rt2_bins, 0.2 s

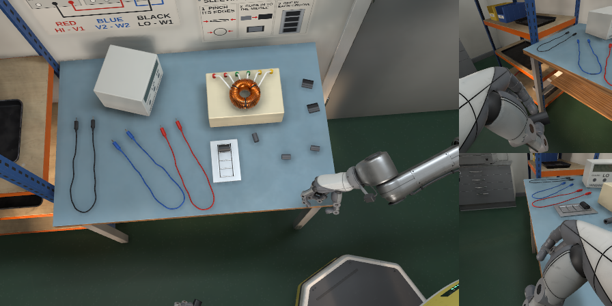R 458 21 42, -34 47 -82, 81 59 0, 27, tips 15 21 122, 17 81 123, 7 47 80, -11 43 71. L 429 471 115, 26 -37 -89, -82 -58 0, 6, tips 17 -35 123, 18 -66 124, 7 -47 79, -11 -44 71. Base. Camera 394 354 1382, 26 -15 -95, -56 -83 -2

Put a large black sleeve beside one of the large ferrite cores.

0 128 128 122 128 128 128 190 128 128 128 128 128 128 128 128 128 128 128 128 128 128 122 128 128 128 246 128 128 128 128 128 128 128 128 128 128 128 128 128 128 128
